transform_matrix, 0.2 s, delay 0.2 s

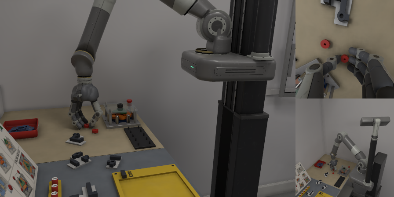R 566 -91 25, 0 0 -100, 92 -39 0, 22, tips 0 -24 176, 30 20 178, 0 22 179, -30 20 178. Base. Camera 500 1081 467, -16 -95 -28, -99 16 2
matrix: 0.389 0.921 0.000 0.566 0.921 -0.389 -0.001 -0.091 -0.001 0.001 -1.000 0.025; gripper: 0.022; thumb: 0.000 -0.024 0.176; index: 0.030 0.020 0.178; middle: 0.000 0.022 0.179; ring: -0.030 0.020 0.178
base: 0.000 0.000 0.000

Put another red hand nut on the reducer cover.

matrix: 0.380 0.925 0.000 0.566 0.925 -0.380 -0.001 -0.091 -0.001 0.000 -1.000 0.033; gripper: 0.005; thumb: 0.000 -0.016 0.173; index: 0.030 0.017 0.177; middle: 0.000 0.016 0.176; ring: -0.030 0.017 0.177
